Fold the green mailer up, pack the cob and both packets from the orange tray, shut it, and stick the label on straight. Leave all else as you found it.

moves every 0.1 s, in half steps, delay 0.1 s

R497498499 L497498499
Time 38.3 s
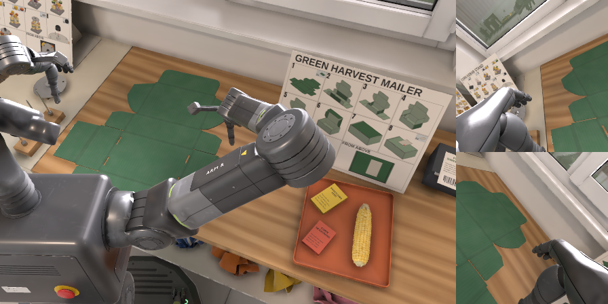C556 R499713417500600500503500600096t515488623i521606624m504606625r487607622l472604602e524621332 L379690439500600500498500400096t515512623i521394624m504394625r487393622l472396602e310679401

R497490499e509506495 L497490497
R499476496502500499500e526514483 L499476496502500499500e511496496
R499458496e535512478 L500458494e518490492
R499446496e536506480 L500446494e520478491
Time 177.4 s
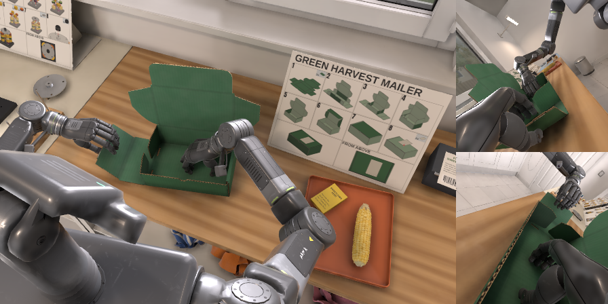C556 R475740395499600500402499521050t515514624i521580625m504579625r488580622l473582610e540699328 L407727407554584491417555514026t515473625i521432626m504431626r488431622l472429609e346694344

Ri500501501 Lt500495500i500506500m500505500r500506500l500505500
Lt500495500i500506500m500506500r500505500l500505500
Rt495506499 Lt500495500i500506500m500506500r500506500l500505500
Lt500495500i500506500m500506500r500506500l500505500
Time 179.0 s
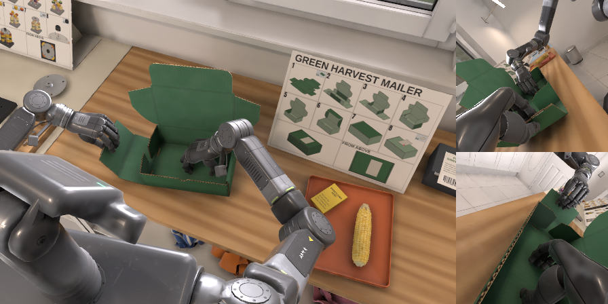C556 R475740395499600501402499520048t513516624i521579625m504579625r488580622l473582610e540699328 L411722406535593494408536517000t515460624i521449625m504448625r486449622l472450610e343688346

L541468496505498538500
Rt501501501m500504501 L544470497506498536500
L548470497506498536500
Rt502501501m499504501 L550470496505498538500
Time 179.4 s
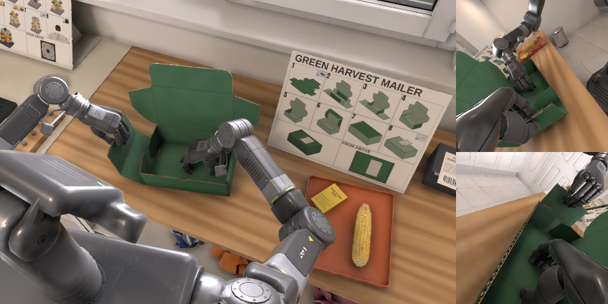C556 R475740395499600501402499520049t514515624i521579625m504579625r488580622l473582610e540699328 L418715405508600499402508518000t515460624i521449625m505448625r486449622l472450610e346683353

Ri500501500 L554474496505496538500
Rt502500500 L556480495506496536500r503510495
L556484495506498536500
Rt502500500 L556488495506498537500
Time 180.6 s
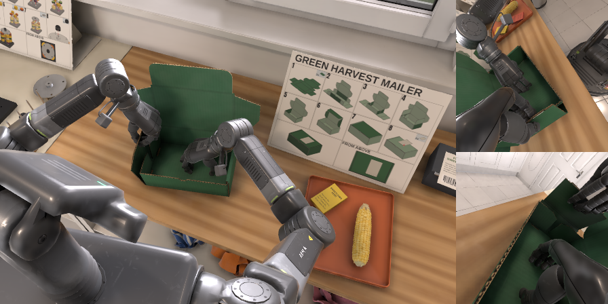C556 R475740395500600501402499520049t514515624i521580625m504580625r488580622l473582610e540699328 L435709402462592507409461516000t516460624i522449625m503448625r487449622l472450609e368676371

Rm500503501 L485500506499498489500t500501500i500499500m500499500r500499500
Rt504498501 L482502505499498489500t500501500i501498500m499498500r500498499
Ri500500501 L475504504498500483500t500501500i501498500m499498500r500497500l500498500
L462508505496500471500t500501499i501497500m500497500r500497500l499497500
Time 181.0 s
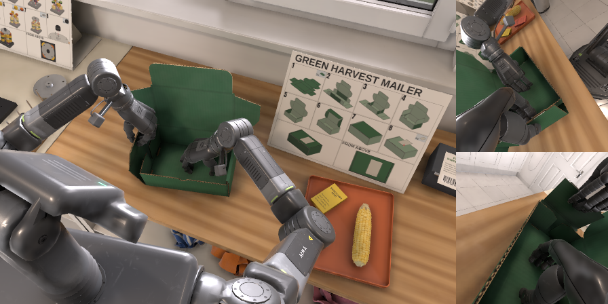C556 R475740395500600501402500520049t514515624i521580625m504580625r488580622l473582610e540699328 L433709403467594506407466516001t516463625i521447625m503447625r487448623l472449610e364677369

Rm499502501 L449512507494500464500t500507499i500491500m500491500r501492499l499488500
Rt503498500 L447518508494500463500t499514499i500486500m501486500r501486500l500481500
Rt503498500i500501500 L459518513500500466500t499517500i499482500m501485500r501483500l500481500
L482518521511500469500t500517500i499482500m501484500r500483500l500483500
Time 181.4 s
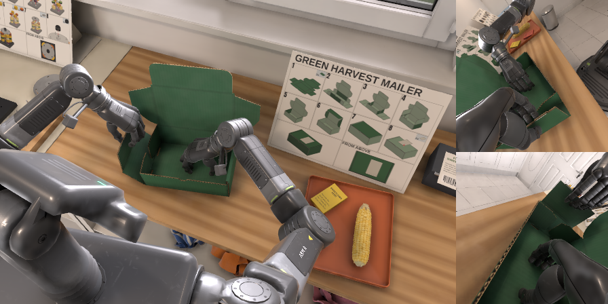C556 R475740395499600501402499520050t515515625i521579626m504580626r488580622l473582610e540699329 L425711404487599503402487517012t516468624i522441625m503440625r487441622l471441610e352680360

L497516524519498472500t500516500i500482500m500482500r500482499l500482500
Ri500502500m500501500 L503518523522498473500t500517500i500483500m500481500r500485500l500482498
L505518518523498472500t500518500i500483500m500481500r500482500l501484496e476518463
L504520512522496473500t500517500i500483500m500482500r500481500l501487494
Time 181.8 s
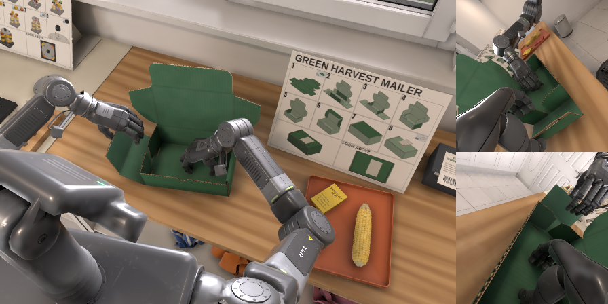C556 R475740395499600501402499520050t515514624i521579626m504580625r488580622l473582610e540699328 L423715409513598512402511517062t515492624i521415625m504415625r487416622l471412610e346685352

L501520506513496470500t500514498i500488499m500485500r500483499
L501520502504498469500i500493499r500489499l500493496
L501520502495500466500t500503499i500496499l499494497
Ri500502500 L503522501493500465500l499494497
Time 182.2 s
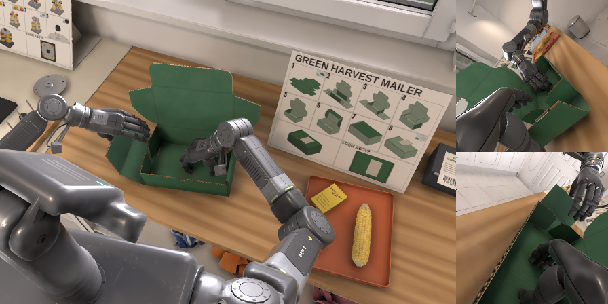C556 R475740395499600501402499520050t515514624i521579625m504580625r488580622l473582610e540699328 L423719411531593522405528516096t515511623i521398625m504396625r487396622l473402606e342690345

L504526500493500465500t501501500l499495497
Rm500500501 L504528500495500466500t500501500
L514524497496502471500
L528512496497502481500
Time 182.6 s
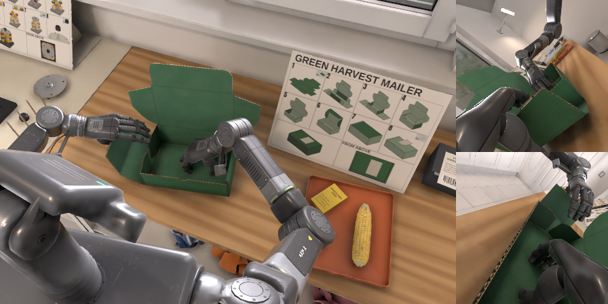C556 R475740395499600501402499520050t515514624i521579625m504580625r488580622l473582610e540699329 L424724411556581517417554514096t515513623i521394624m504394625r487393621l473398603e346698340

Ri499503500m500499500 L534494495497500486500
L528476496498500483500
L520468499496500480500
L518466499497500477500
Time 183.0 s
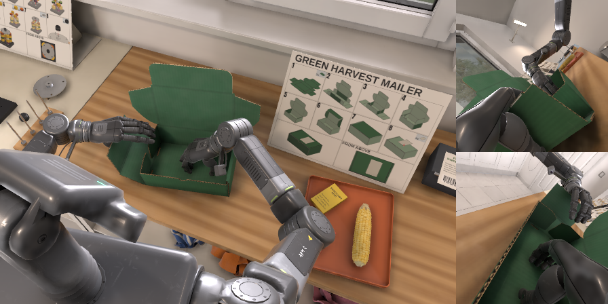C556 R475740395500600501402499520051t515514624i521580625m504580625r488580622l473582610e540699329 L430723410567573515426565513096t515513623i521394624m504394625r487393621l473399604e350703339

L518468499497500477500t500499500
Rt503499501m501499501 L520470499497500477500
L520474499497500477500t500498501e519514497
Ri500501501 L521480498497500477500t500497501e520516496
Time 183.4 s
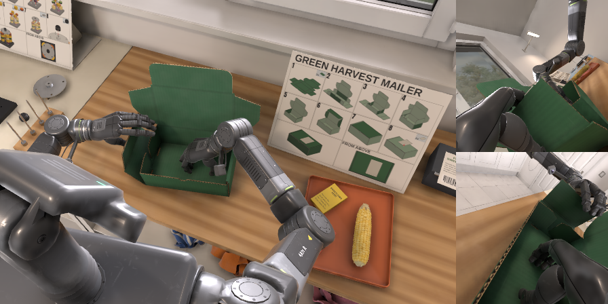C556 R475740395500600501402499520051t515514624i521580625m504580625r488580622l473582610e540699329 L434716409578561513438577511096t515514622i521394624m504394625r487393621l473399604e354706338

L523486497497500477500t500496501e525520496
L525490496497500477500
Ri501500500m500499500 L520494499497500481500
Ri501499500 L513498500t501496501
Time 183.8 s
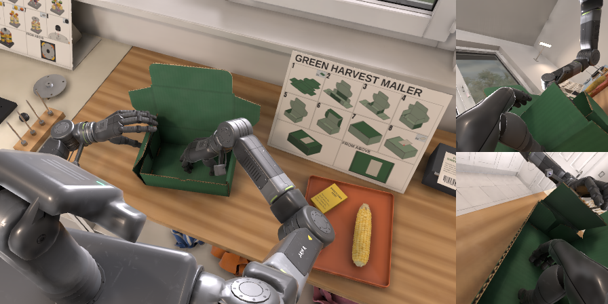C556 R475740395499600501402499520051t516514625i520581626m505580626r488580622l473582610e540699329 L438712408587548511451587508096t515513622i521394624m504394625r487393621l473399604e359710337

hold
hold
Rt502500500m499499500 Lt501500500
Ri501498500 Lt500502499
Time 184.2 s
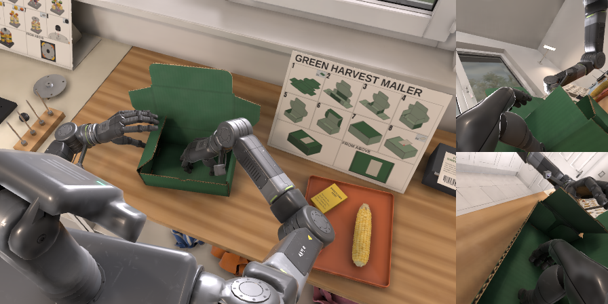C556 R475740395500600501402499520051t516514625i521581626m505579625r488580622l473582610e540699329 L439712408589544511455589508096t515511622i521394624m504394625r487393621l473399604e360711336

Lt500505498
hold
Ri501497500
hold
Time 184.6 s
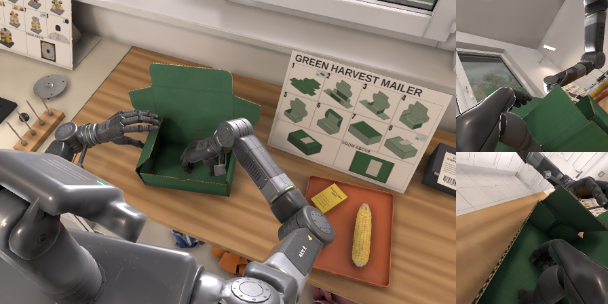C556 R475740396499600501402499520051t516514624i521581626m504579625r488580622l473582610e540699329 L439712408589544511455589508096t514516620i521394624m504394625r487393621l473399604e360711336

Rt501501500
Lt501496502i500503501m500502500r500502500l499502501
Ri501496500 L500504500500500496500t501494503i500511501m500507500r500508500l500507503
L496512497499500489500t501493504i500515501m500512500r500513500l500510505
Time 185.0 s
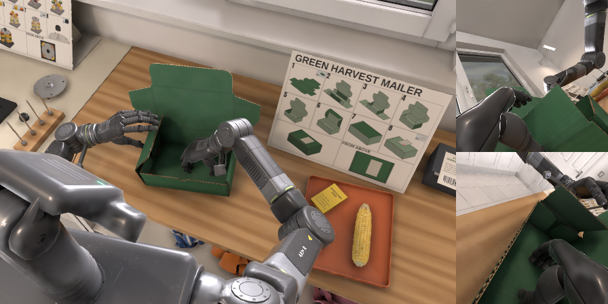C556 R475740395499600501402499520051t515513624i521580625m504579625r488580622l473582610e540699328 L439712408589544511455589508096t515516620i521396625m504395625r487394621l473401605e360711336

Rm500501500 L496514497499500489500i500512500m500513500r500513500l500512503
L497514499i500511500m500512500r500513500l499511501
Rt501502500 L500512500i500511500m500512500r500513500l499505500
L499512503i500505500m500511500r500511500l500502500
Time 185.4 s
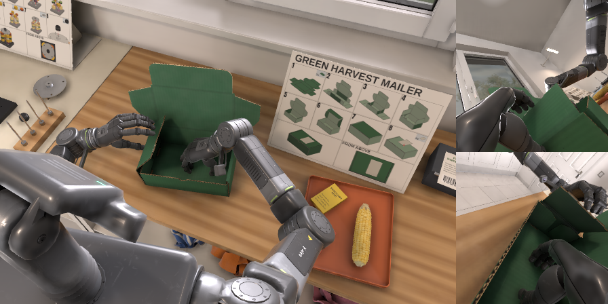C556 R475740395499600501402499520051t515513624i521580625m504579625r488580622l473582610e540699328 L438715408591539511460591507083t515510624i521414626m504411625r487412621l473417609e362713335

Ri500495499 L499512503t501500500i500504500m500505500r500505500l500501500
Rt501502501 L498512501t500495501i500501500m500499500r500504500l500503500
Rm501501500 L504510500501500511500t500490503i500504500m500499500r500503500l500503500
Rt501502501i500498500 L513508500504500528500t500490502i500505500m500501500r500504500l500503500
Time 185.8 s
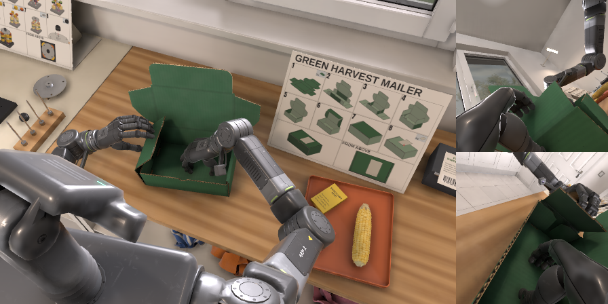C556 R475740395500600501402499520049t515514624i521576625m504580625r488580622l473582610e540699328 L437717408591539511460591507075t515508624i521419626m504418625r487420621l473419609e363713335

Ri500502501 L518504499505500538500
Ri500503501 L517506498505500538500t500495501m500502500r500502500l500502500e462468514
Ri500504501m500499501 L517506498505500538500i500503500m500502500r500502500l500502500
Ri500505501 L514508497507500537500t500497500
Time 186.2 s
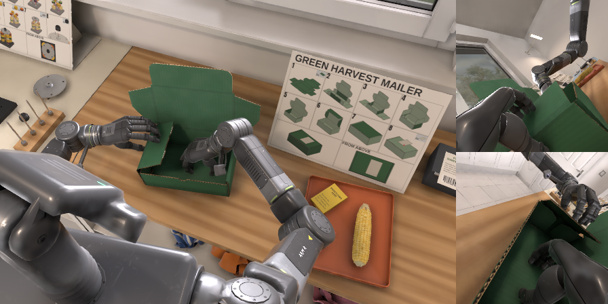C556 R475740395500600501402500520048t515515624i521576625m504580625r488580622l473582610e540699329 L440719408580559512440579510065t515501626i521422626m504419625r487424621l473422609e357709337

L514510497507500539500
Ri500506500 L512510498507502539500t500498500m500501500r500501500l500501500
Rt501500500i500507500 L512510501506502540500t500497500m500502500r500495500l500495500
L512510501506500540500t500498500i500503500r500502500l500502500
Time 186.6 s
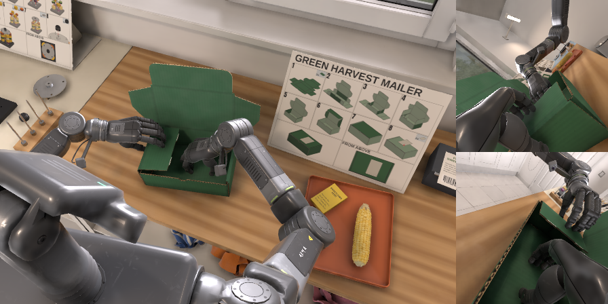C556 R475740395500600501402499520049t515515625i521578625m504580625r488580622l473582610e540699328 L442722407558580516419556515060t515497626i521424626m504421625r488425621l473423609e352702342

L513512500507500537500
Rm500499501 L511512499506500537500
Rt501500501 L511512499505500538500i500501499r500501500
L511512499506500540500i500501499
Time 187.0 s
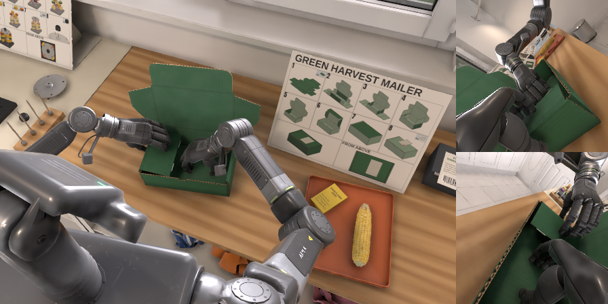C556 R475740395499600501402499520051t515515624i521581625m504580625r488580622l473582610e540699328 L443725407534592521406531517056t515495626i521426626m504422625r488427621l473425609e351695348

Ri500501501 L512514501506498540500
Ri500498500 L510516501505498538500
Ri500497500 L505512502504498528500
Ri500496500 L503504501502500512500
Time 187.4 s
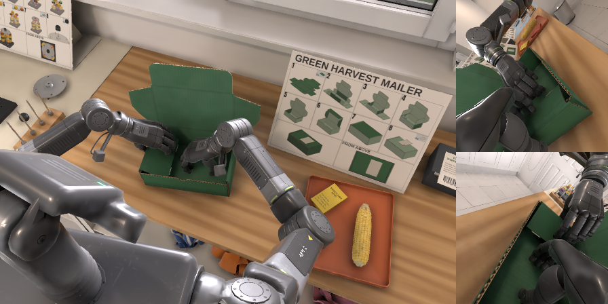C556 R475740395500600501402499520051t515514625i521582626m504579626r488580622l473582610e540699329 L444728407508597525401503517056t515495626i521426625m504422625r488427621l473425609e355691356

Rt501500500
Ri500498500
Rm499500500
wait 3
Ri500498500
Rm500501500
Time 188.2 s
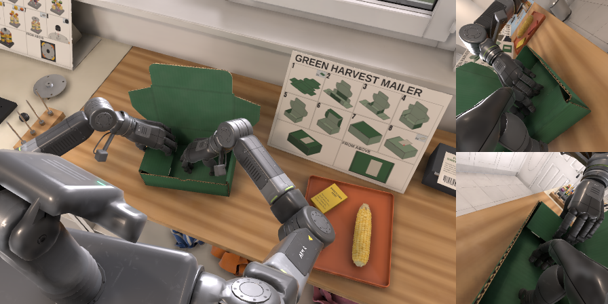C556 R475740395499600501402499520050t515514624i521580625m504579625r488580622l473582610e540699328 L444728407505596526401501517056t515495626i521425625m504422625r488427621l473425609e357690357

Ri501497500
Rt502501500
hold
Rm501501500
hold
hold
Ri500496499
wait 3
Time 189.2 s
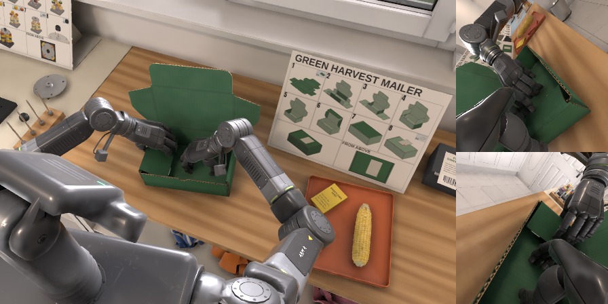C556 R475740395500600501402499520050t515514624i521578625m504580625r488580622l473582610e540699329 L444728407505597526401501517056t515495626i521425625m504422625r488427621l473425609e356690357

Ri500499501m499499501
Rt501501501i500500501
hold
Ri500502501
hold
Ri500503500m500499500
hold
Ri500504500
hold
Ri500504500m500498500
Rt501500500
Ri500504500
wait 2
Ri500504501m500498501
hold
Rm500497501
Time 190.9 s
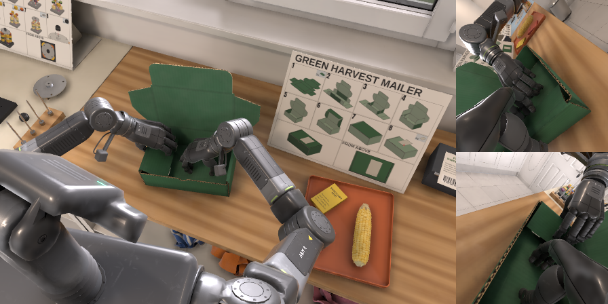C556 R475740395500600501402499520050t515515624i521579625m504580625r488580622l473582610e540699329 L444728407505596526401501517056t515495626i521426625m504422625r488427621l473425609e356690357

Rt502500500
Rm500497500
hold
hold
Rt502500501
Ri500504500
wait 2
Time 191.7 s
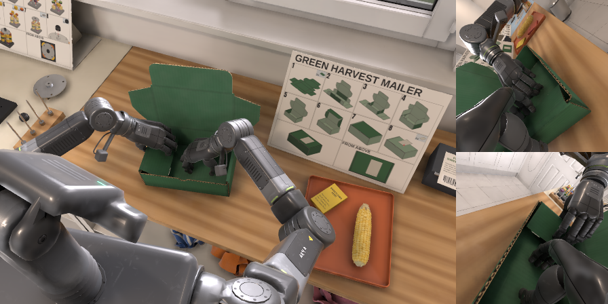C556 R475740395499600501402499520050t515514624i521579626m504579626r488580622l473582610e540699328 L444728407505596526401501517056t515495626i521426625m504422625r488427621l473425609e356690357

hold
Ri500503500
Rm501499500
hold
Ri500502500
Rm500499500
Ri500501500
Rt502499500
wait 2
Ri500500501m499500500
hold
Rm500501500
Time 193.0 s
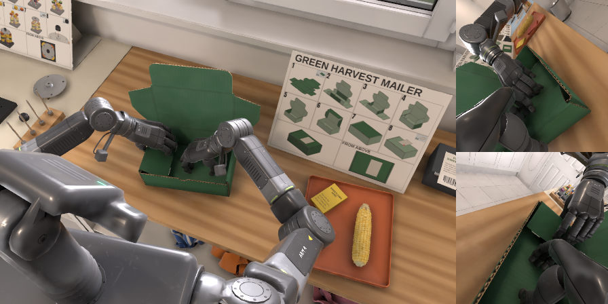C556 R475740395499600501402499520050t515514624i521580625m504578625r488580622l473582610e540699328 L444728407505597526401501517056t515495626i521426625m504422625r488427621l473425609e356690357

hold
L500502500503500501500
L494508501515500499500
Rt501499501 L488512502526500497500
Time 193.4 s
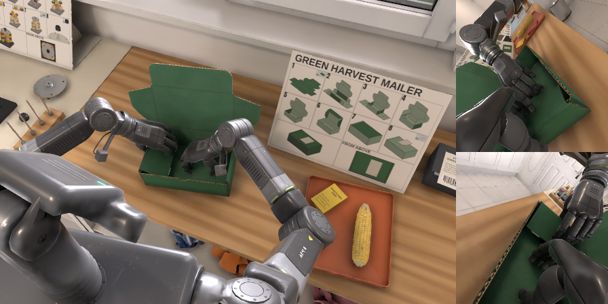C556 R475740395499600501402499520050t515514624i521580626m504579625r488580622l473582610e540699328 L444728407505596526401500517056t515495626i521426625m504422625r488427621l473425609e356690357

L484512504532500496500t500499500i500502500m500501500r500501500
Ri500499499 L484512504534500495500l500501500
L484514504534500495500
Rt502499501 L482514505534500495500
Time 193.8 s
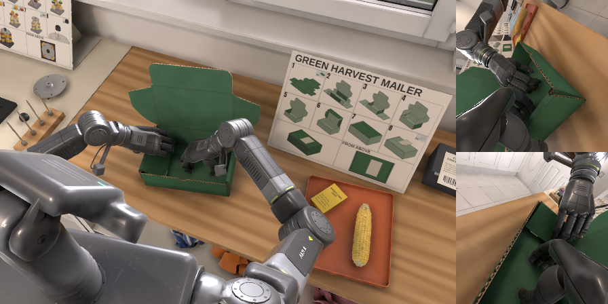C556 R475740395499600501402499520050t515515624i521580626m504579625r488580622l473582610e540699328 L441730408508588546401500517056t515495626i521424625m504423625r488427621l473425609e350692350

L483514507532500496500
L488516507528500496500
L492516507521500493500t500499500i500504500m500501500
Ri500499501 L496514505516500491500t500498500i500505500
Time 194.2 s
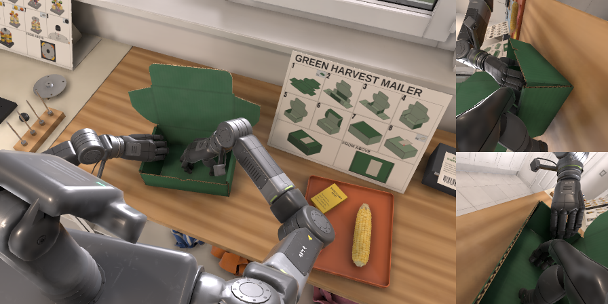C556 R475740395500600501402500520050t515515625i521580625m504579625r488580622l473582610e540699329 L438733409512576564402501517056t515494626i521424625m504423625r488428621l473426609e344694343

Lt500496500i500505500r500501500
Rt502498500 L499504503502498499500t500495499i500506499m500501499l500501500
Ri501499500 Lt500494499i500507499m500503499r500502500l500502500
Lt501493499i500509499m500504500r500503500l500503500
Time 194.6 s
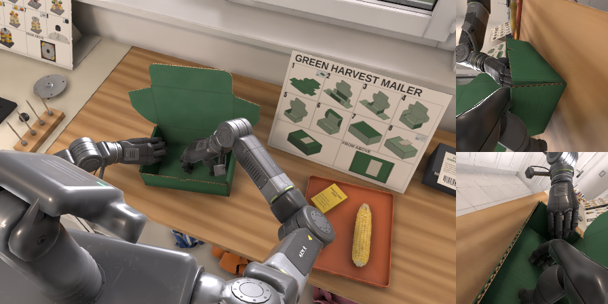C556 R475740395500600501402500520050t515514625i521579626m504579625r488580622l473582610e540699329 L437734410515570569402504517050t515490626i521426625m504425625r488428621l473426609e343695340

Lt501489498i500514498m500509499r500508500l500508500
Rt502499500 Lt501488498i499516498m500510500r500509500l500509500
Lt500488498i499518497m500510499r500509500l500509500
Lt500489498i499518497m500510499r500503499l500507500
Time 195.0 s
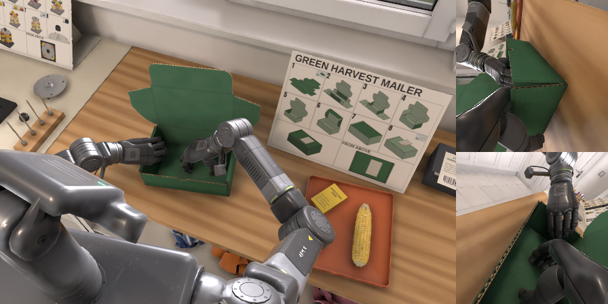C556 R475740395500600501402499520050t515514624i521580625m504579625r488580622l473582610e540699329 L438734410515570569402504517036t516481624i521429625m504431624r488434622l473432609e343695340

L494506506t500495499i500516497r500503499l500506500
Rt502498501 L494510506t500493498i500517495m501508498r500503499
Ri500497500 L492516507r500502500
Rt502497501 L490520507t500494499i499516495r500502500
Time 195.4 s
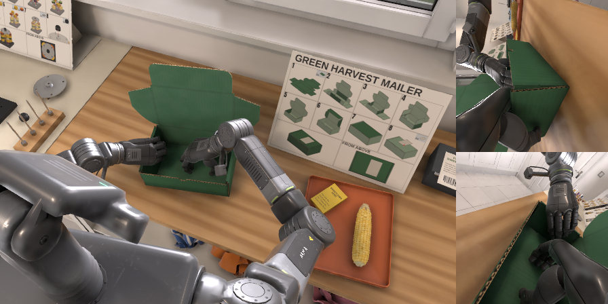C556 R475740395499600501402499520050t515515624i521580625m504579625r488580622l473582610e540699328 L439734409516570570402504518017t516469622i521436626m504437625r487439621l473442609e344696340

L488522507t501495499
L488522507r500502499
L489522508
Ri500497501
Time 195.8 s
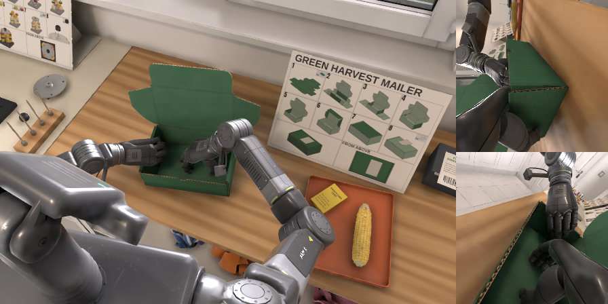C556 R475740395500600501402499520050t514515624i521580625m504579625r488580622l473582610e540699329 L440734409516569570402505518016t515469622i520437625m504438625r487441621l473442609e344696340

Rt503496501
Ri500497500
Ri500497500 L486520508
L486514508
Rt504496500 L486508508
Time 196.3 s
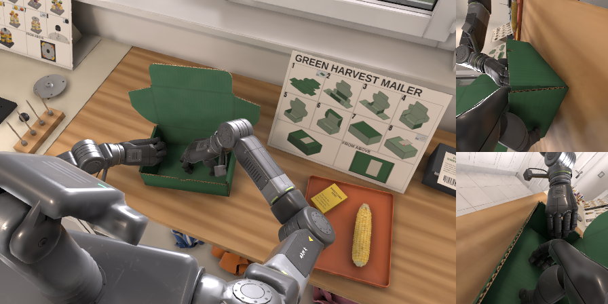C556 R475740395499600501402499520049t514515625i521579626m504579625r488580622l473582610e540699329 L440734409516569570402505518016t515469622i520437626m504438625r487441621l473442609e344696340

L486502508497498504500
L486498508
Lm500506498
Ri500497499 Lt500495498
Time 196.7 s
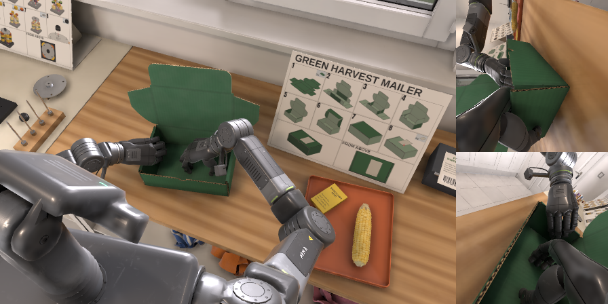C556 R475740395499600501402498520050t515515624i521580626m504579625r488580622l473582610e540699328 L439734409516570569402504518016t516469622i521437626m504438625r487441621l473442609e344695340

hold
hold
Rt503495501
L489500506t500488496i499518493m500507497r501502500
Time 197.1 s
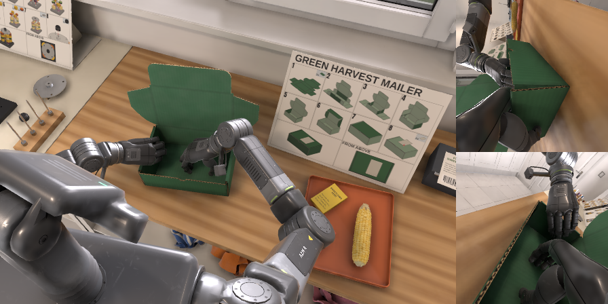C556 R475740395499600501402499520049t515515624i521579625m504579625r488580622l473582610e539699329 L439734410516570569402504518015t516468622i521437626m504439625r487441621l473442609e343695340

L489496506t501483494i499521492m500509496r501503499
L489492506t501479492i499523492m500511496
L491488505t501479492i499527491m501515496r500504499l499506500
Rt503495501 L496486505t501480492i500522493m501513497r500502500l500509499
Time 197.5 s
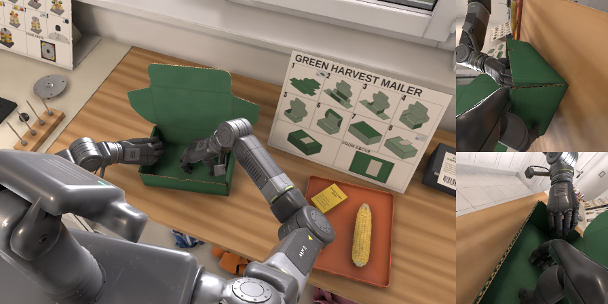C556 R475740395500600501402499520049t515515624i521579625m504579625r488580622l473582610e539699329 L438734410515571569402504517004t517463620i519444624m504443624r488442620l473442609e343695340

Rm499500501 L496488505501498502500t501479491i499523492m501513496l500504499
Ri500499501 L497490506502498504500t500476490r500502500l501504499
L495490507503498505500t500476489l501504499
Rt503493501 L495492507r500502499l501503499
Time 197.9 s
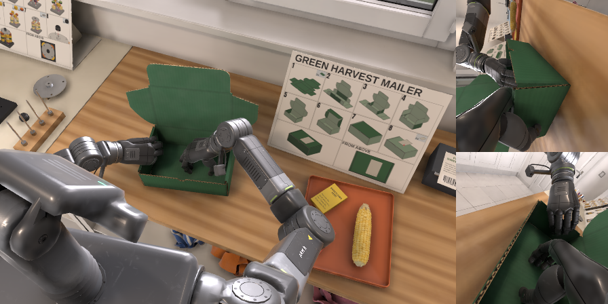C556 R475740395499600501402499520047t516516624i521578625m504579625r488580622l473582610e539699329 L438733409514571569402502517003t518465622i521446626m506446625r488444621l473446610e343695340

Ri500501500 L495498507
Rt502492501 L495500507
L495504507500498500500
L495506507499498498500
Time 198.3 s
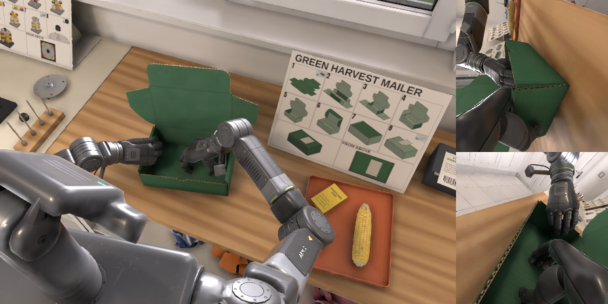C556 R475740395499600501402499520047t515516624i521578625m504579626r488580622l473582610e540699329 L438733409513571570402501517003t517465622i521447626m506446625r488445620l473446609e343695340

Rt502491501i500502500
Lt499476489m499512495l502502499
Rt502490500
Rm501500500
